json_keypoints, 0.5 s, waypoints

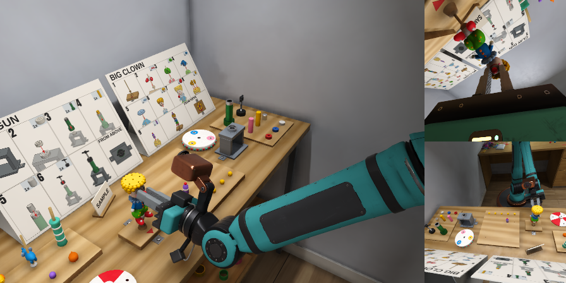R 600 271 126, 96 26 5, -26 89 37, 19. Camera 50 528 645, 65 -54 -54, -64 -77 -1
{"arm": {"points": [484.7, 239.5, 119.7, 605.5, 253.4, 119.0, 595.4, 287.9, 133.4]}}

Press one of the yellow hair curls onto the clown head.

{"arm": {"points": [456.1, 215.9, 123.6, 575.7, 234.8, 113.6, 565.1, 269.5, 127.2]}}
